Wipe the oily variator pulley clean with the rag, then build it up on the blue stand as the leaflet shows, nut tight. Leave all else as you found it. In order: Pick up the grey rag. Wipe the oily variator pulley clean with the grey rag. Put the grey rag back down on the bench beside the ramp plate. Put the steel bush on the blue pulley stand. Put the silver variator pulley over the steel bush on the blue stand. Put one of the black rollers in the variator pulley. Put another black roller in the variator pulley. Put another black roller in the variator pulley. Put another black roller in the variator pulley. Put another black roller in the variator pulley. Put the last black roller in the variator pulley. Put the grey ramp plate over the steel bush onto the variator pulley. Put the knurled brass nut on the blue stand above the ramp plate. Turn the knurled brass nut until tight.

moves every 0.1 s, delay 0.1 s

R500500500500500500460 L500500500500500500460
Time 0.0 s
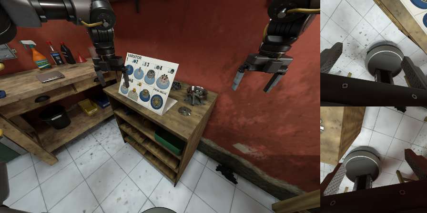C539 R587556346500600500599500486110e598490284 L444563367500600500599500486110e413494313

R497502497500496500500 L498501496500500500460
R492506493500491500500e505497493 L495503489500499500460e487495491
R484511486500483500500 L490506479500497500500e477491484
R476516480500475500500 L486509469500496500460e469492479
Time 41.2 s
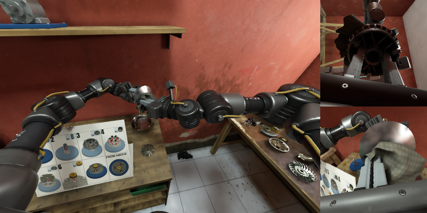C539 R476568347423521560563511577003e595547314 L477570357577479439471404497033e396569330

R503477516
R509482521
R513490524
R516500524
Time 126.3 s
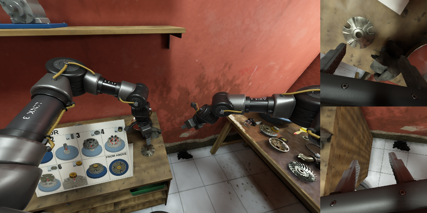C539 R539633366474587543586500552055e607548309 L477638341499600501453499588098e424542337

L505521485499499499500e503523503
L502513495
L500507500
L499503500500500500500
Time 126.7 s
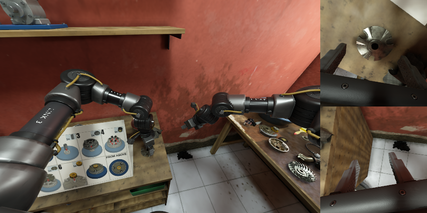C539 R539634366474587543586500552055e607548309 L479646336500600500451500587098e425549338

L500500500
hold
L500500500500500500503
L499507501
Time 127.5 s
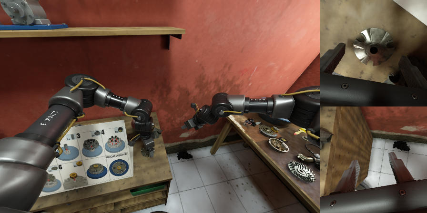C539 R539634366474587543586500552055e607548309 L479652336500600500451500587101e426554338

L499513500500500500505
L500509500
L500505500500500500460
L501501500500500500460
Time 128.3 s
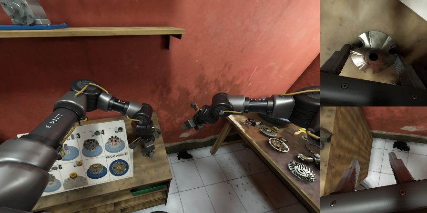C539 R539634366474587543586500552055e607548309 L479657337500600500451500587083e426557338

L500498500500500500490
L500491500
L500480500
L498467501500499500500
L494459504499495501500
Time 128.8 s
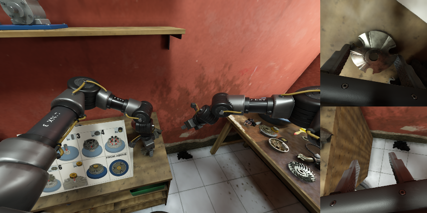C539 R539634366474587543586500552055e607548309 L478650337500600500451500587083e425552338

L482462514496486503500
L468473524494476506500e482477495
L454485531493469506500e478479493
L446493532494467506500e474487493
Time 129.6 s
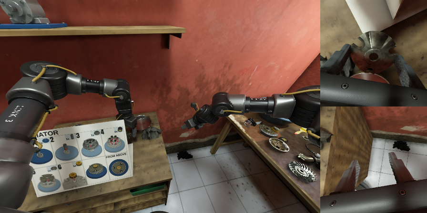C539 R539633366474587543586500552055e607548309 L443635354497599489409502540083e399539331

L435489508505485498500
L435491507506486498500
L434493505505487499500
L434495504504487499500e458501468
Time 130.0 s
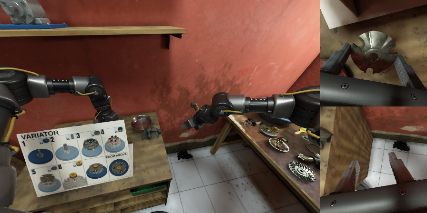C539 R539633366474587543586500552055e607548309 L417631357501600496402502521083e377539318

L434498503503486500500e463503469
L434501503503485500500e469506472
L433503502502485501500e473509474
L434505501501485501500
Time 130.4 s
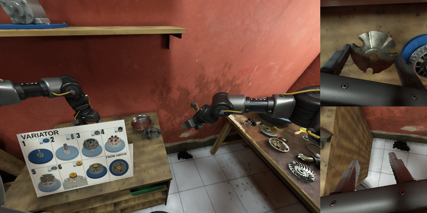C539 R539633366474587543586500552055e607548309 L390631358502600500400502502083e364541307

L436506500500485502500
L439506500500486502500
L449506500500489502500
L461504500500491501500
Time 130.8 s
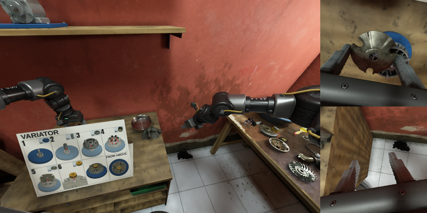C539 R539633366474587543586500552055e607548309 L366633358501600500401501483083e359544301

L476502501500494501500
L488501501
L496500500
hold
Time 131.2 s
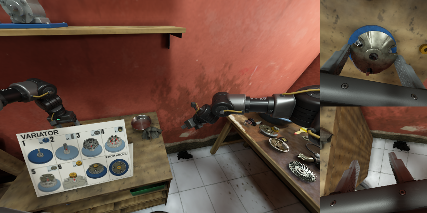C539 R539633366474587543586500552055e607548309 L359634358500600500403500478083e358545300

L500499500
hold
hold
L498501509
L496503517
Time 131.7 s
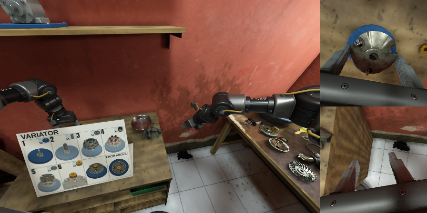C539 R539633366474587543586500552055e607548309 L359634359500600500403500478083e359545302

L496506520
L496508517
L497510510
L499511503
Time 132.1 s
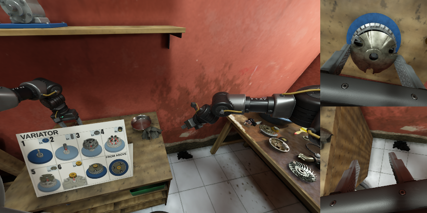C539 R539633366474587543586500552055e607548309 L357638366500600500402500478083e365547308

L500511500
L500510499
L500506500
hold
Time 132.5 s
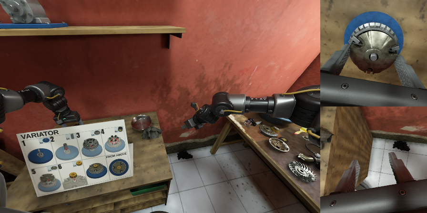C539 R539633366474587543586500552055e607548309 L357642366500600500402500478083e365550309

hold
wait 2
L500500500500500500514
L500500500500500500509
hold
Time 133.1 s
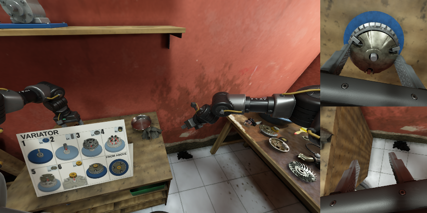C539 R539633366474587543586500552055e607548309 L357642366500600500402500478083e365550309

hold
hold
L500497499
L501493499
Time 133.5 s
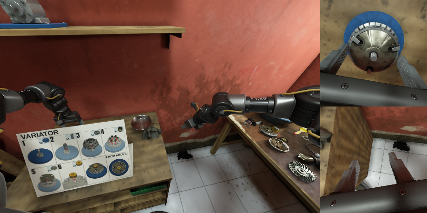C539 R539633366474587543586500552055e607548309 L357642366500600500402500478092e365550309

L501486500
L499481500500498500460
L493481496500488500460
L486485492500477500460
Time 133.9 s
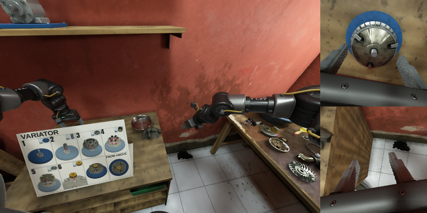C539 R539633366474587543586500552055e607548309 L357636366500600500403500476079e364547308

L479494487500466500466
L474502485500460500500
L472507485500457500500
L473508485500457500500
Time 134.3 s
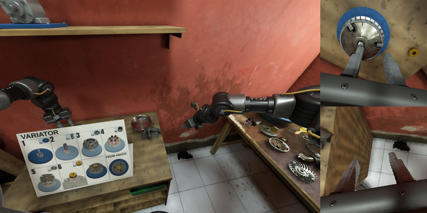C539 R539633366474587543586500552055e607548309 L348634361500600500425500434038e360549303

L474507485500457500500
L473507485500457500500
L473507485500457500500
L473508485500457500500
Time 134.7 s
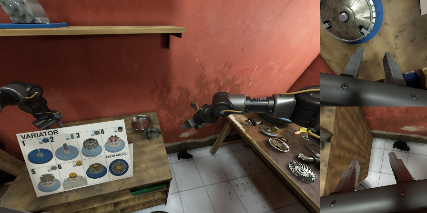C539 R539633366474587543586500552055e607548309 L337637355500600500476500403038e357553299

L474508485500457500500
L476509486500460500500
L481512489500467500500
L486515492500475500500
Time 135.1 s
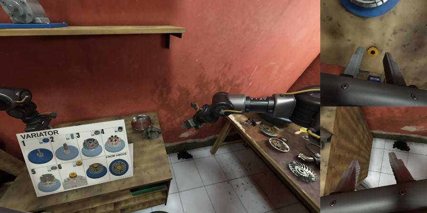C539 R539633366474587543586500552055e607548309 L327641349500600500532500405038e356557298

L492516496500484500500
L497515498500492500500
L500509500
hold
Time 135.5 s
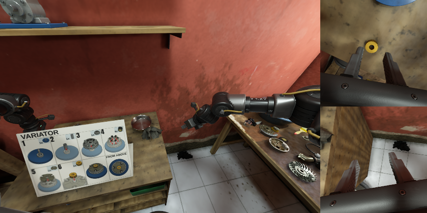C539 R539633366474587543586500552055e607548309 L325647348501600500551500414038e356561298

hold
hold
hold
L499509502
L498517503
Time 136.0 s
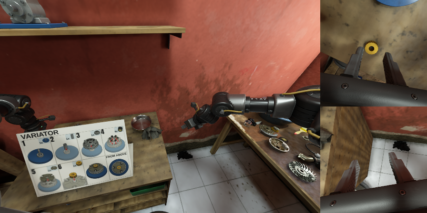C539 R539633366474587543586500552055e607548309 L324648348500600500550500414038e357561299

L498520502e507509508
L499516501e504507505
L500510500
L500505499500500501462
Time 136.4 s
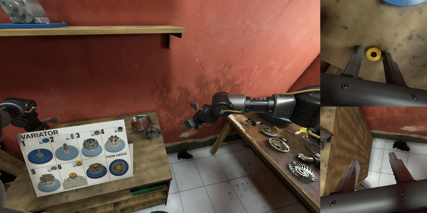C539 R539633366474587543586500552055e607548309 L324655348501600500550500414038e359565302

hold
hold
hold
L500498500
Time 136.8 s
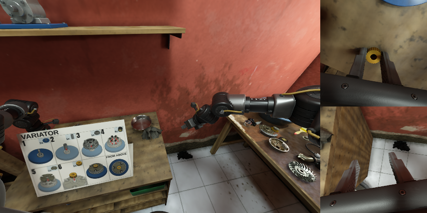C539 R539633366474587543586500552055e607548309 L324656348500600500550500414027e359565302

L500490500
L500479500500499500500
L501465500500498500500
L504455501500494500500
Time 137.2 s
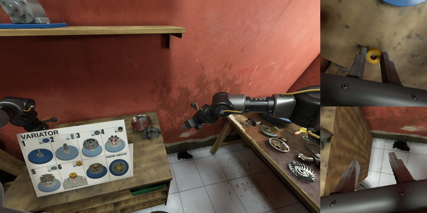C539 R539633366474587543586500552055e607548309 L324648349500600500551500414027e358561300

L510456505500482500500
L517465509500469499500e500479499
L521478513500460499500e503483503
L523488514499456500500e504486506
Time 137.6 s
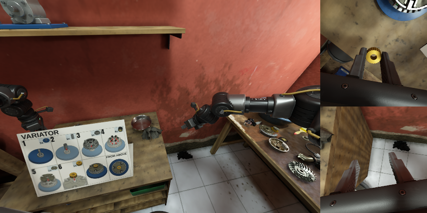C539 R539633366474587543586500552055e607548309 L329634352500600501579500438027e356552299

L524494514499455500500e505491507
L524495514500454500500e507495508
L524495514500454499500e506496508
L524495514500454499500e506496508
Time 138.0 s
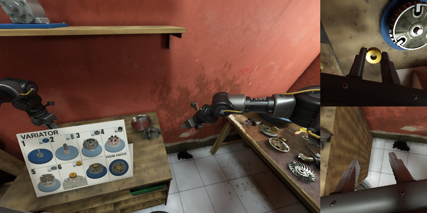C539 R539633366474587543586500552055e607548309 L339632357500600500600500497027e359549302

L523495513500454500500e507494508
L523496513500454500500e508495509
L523496514500455500500e508496509
L523496514500456499500e509497510
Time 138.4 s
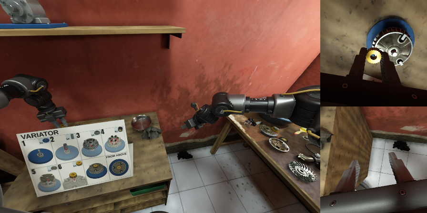C539 R539633366474587543586500552055e607548309 L349630364500600500578500562027e362548306

L520497512500461500500
L516499509500467500500
L510503505500477500500
L505506502501485500500
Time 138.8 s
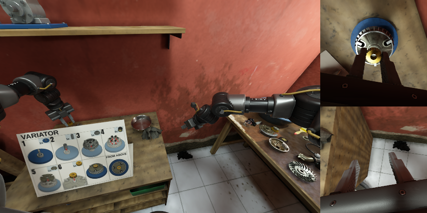C539 R539633366474587543586500552055e607548309 L355630367500600500549500587027e365548309

L501505500
L500502499500498500500
L500500500
hold
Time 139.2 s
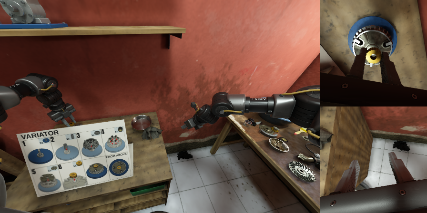C539 R539633366474587543586500552055e607548309 L355631367500600500543500590027e365549309

hold
L504505497
L508511495
L507514495
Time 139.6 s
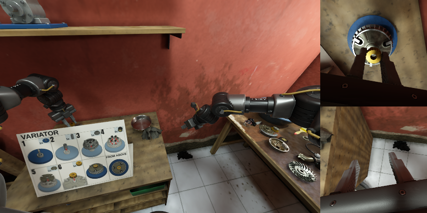C539 R539633366474587543586500552055e607548309 L357634366500600500543500590027e364550308

L504512498
L501510500
L501507500
L501504500
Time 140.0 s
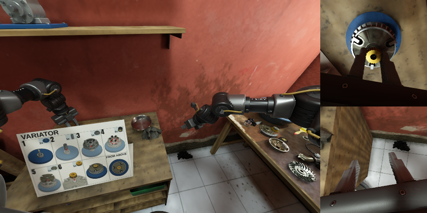C539 R539633366474587543586500552055e607548309 L357638366500600500543500590027e364553308

L500501500
hold
hold
L501499500500503500500
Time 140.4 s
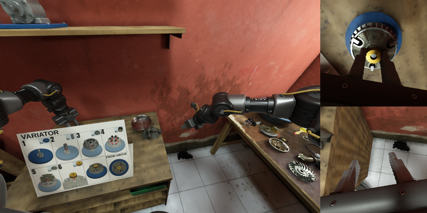C539 R539633366474587543586500552055e607548309 L357638366500600500543500590027e364553308

L501500500500521500500
L501501500500540500500
L501501500500552500500
L501502500500555500500
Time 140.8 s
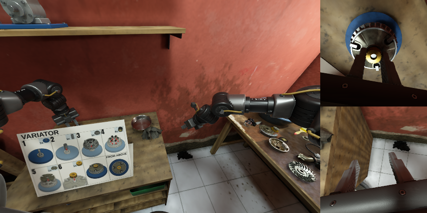C539 R539633366474587543586500552055e607548309 L357639366500600500578500562027e364552308

L501502500500555500500
L501501500500555500500
L501501500500555500500
L501501500500555500500
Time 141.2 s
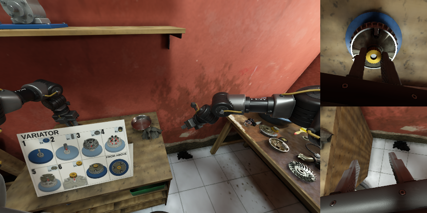C539 R539633366474587543586500552055e607548309 L357639366500600500600500491027e364550308

L501501500500555500500
L501501500500555500500
L501501500500556500500
L501501500500555500500
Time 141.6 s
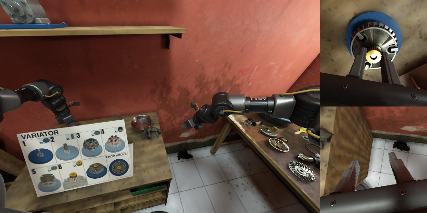C539 R539633366474587543586500552055e607548309 L357639366500600500566500425027e365548308

L501501500500555500500
L501501499500555500500
L501501499500555500500
L501501499500555500500
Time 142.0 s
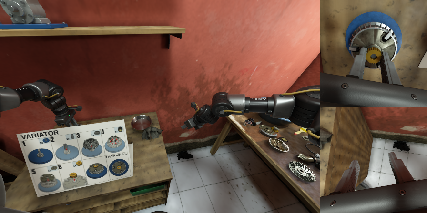C539 R539633366474587543586500552055e607548309 L357639366500600500496500400027e365546308

L501501499500555500500
L501501499500554500500
L501501499500555500500
L501501499500555500500
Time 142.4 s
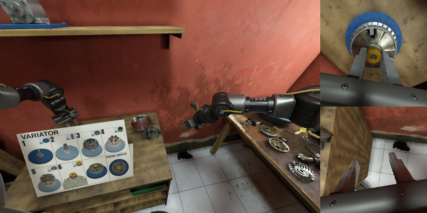C539 R539633366474587543586500552055e607548309 L357639366500600500428500430027e366543309

L501501499500555500500
L501501499500555500500
L501501499500555500500
L501501499500554500500
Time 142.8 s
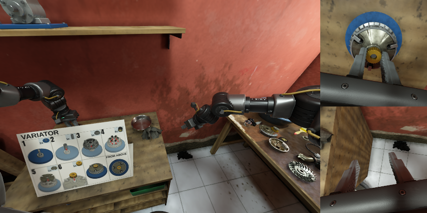C539 R539633366474587543586500552055e607548309 L357639366500600500400500500027e367541310

L501501499500554500500
L500501499500555500500
L500500500500556500500
L500501500500555500500
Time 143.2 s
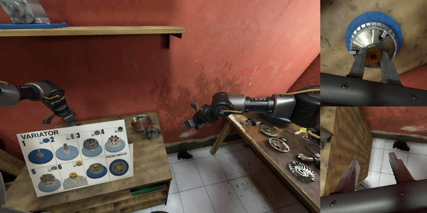C539 R539633366474587543586500552055e607548309 L357639366500600500427500568027e367541310

L500501500500554500500
L500501500500542500500
L500500500500522500500
hold
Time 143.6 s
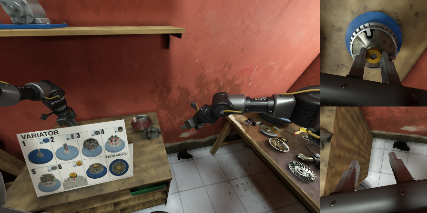C539 R539633366474587543586500552055e607548309 L357639366500600500474500597027e367541310

hold
L500500500500496500514
L501501500500475500509e493516496
L501501500500452500500e490524494
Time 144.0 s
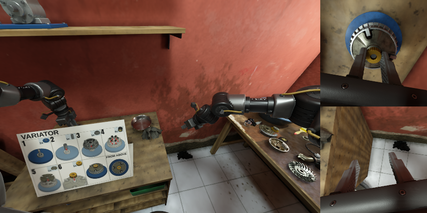C539 R539633366474587543586500552055e607548309 L357639366500600500464500593029e366543310

L500501500500437500500
L499500499500435500500
L501499500500435500500
L501499499500435500500
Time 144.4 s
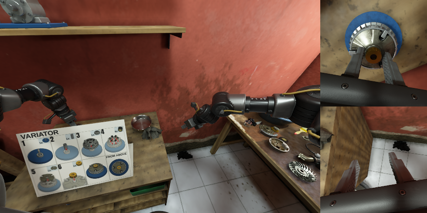C539 R539633366474587543586500552055e607548309 L357639366500600500405500533036e364549308

L500500500500435500500
L499500500500435500500
L500500500500435500500e498501499
L501500500500435500500
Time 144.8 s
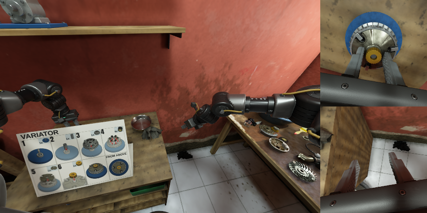C539 R539633366474587543586500552055e607548309 L357639366500600500416500446036e364552308

L501500500500435500500e499499500
L500500500500435500500
L500500500500435500500e500500500
L500500499500434500500e499498499
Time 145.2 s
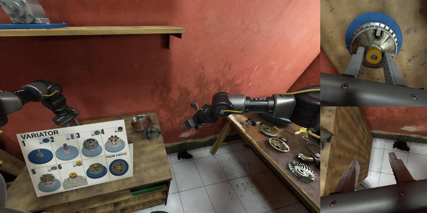C539 R539633366474587543586500552055e607548309 L357639366500600500490500401036e364553308

L500499500500435500500
L501499500500435500500e500499500
L500500499500435500500
L501500500500435500500e502497501
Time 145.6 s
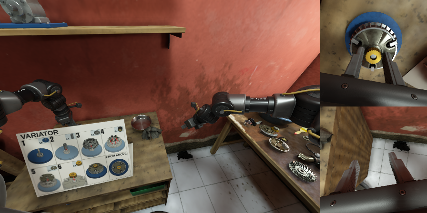C539 R539632366474587543586500552055e607547309 L357638366500600500571500430036e363552308

L500500500500435499500
L500500500500435500500e500498501
L500500499500435500500
L501499500500436500500e499499500
